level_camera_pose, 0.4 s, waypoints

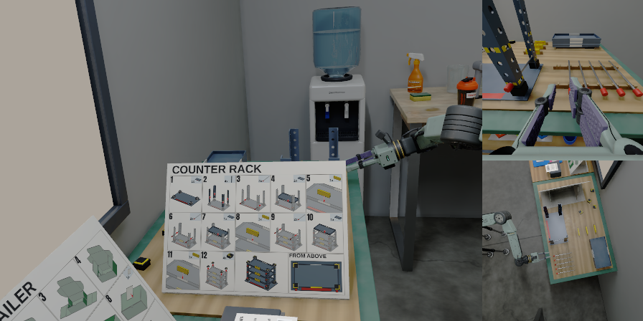R 334 551 1417, -93 35 15, 16 1 99, 24. Base. Camera 627, -2 33 94, 100 7 0
R583638604407535515516501599024 B500500500

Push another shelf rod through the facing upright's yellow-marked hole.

R581640610408535518519500598024
